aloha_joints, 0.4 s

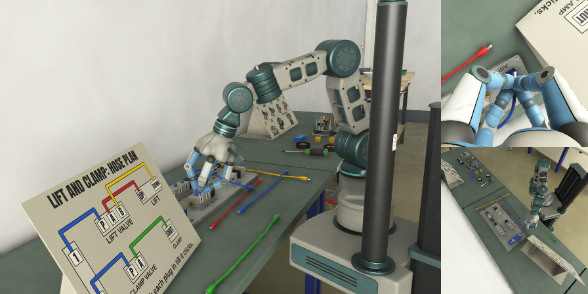R joints 52 -120 12 102 10 43 20, 380 280 128, 26 29 -92, 72 58 39, 5, tips 0 -10 152, 7 0 151, 0 14 154, -14 0 154. Torso joints 543. Base. Camera -464 916 521, 74 -62 -26, -65 -76 -3
[0.907, -2.088, 0.218, 1.778, 0.175, 0.756, 0.344, 0.03, 0.000, -0.010, 0.152, 0.007, 0.000, 0.151, 0.000, 0.014, 0.154, -0.014, 0.000, 0.154, 0.543, 0.000, 0.000, 0.000]

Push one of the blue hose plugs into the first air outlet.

[0.829, -2.060, 0.286, 1.789, 0.467, 0.489, -0.096, 0.00, 0.000, 0.004, 0.144, -0.014, 0.000, 0.136, 0.000, -0.015, 0.134, 0.015, 0.000, 0.134, 0.543, 0.000, 0.000, 0.000]
